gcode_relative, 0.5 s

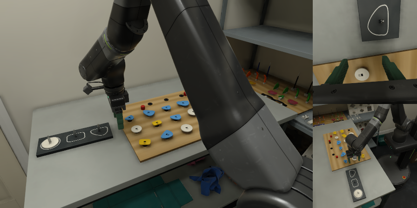R 596 162 76, 0 1 -100, 100 -2 0, 71. Base. Camera -32 250 519, 80 -31 -52, -37 -93 -2

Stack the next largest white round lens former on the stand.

G91 G1 X-20.8 Y-115.8 Z-0.5 A0.0 B0.1 C-0.9 S70.8
